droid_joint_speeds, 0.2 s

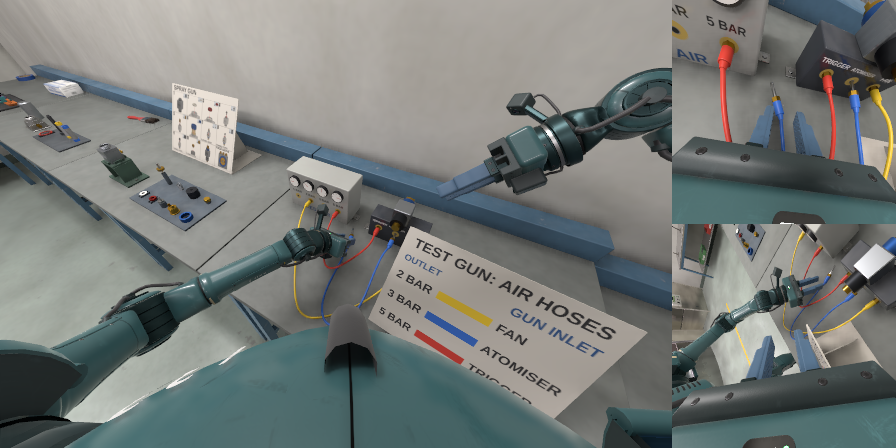R joints 97 71 -87 115 -54 61 9, 416 -174 334, 11 72 -69, 53 -63 -57, 29. L joints 36 23 -61 87 -152 37 29, 544 -9 39, 59 -53 -60, -57 -81 16, 29. Torso joints 506. Base. Head 3 47. Camera 109 4 573, 68 3 -73, 5 -100 0

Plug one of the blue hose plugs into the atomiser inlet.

[0.00, 0.00, 0.00, 0.00, 0.00, 0.00, 0.00, 0.74, -0.13, 0.06, 0.18, 0.34, 0.22, 0.08, 0.24, 0.74, 0.000, 0.000, 0.000, 0.00, 0.00, 0.00]
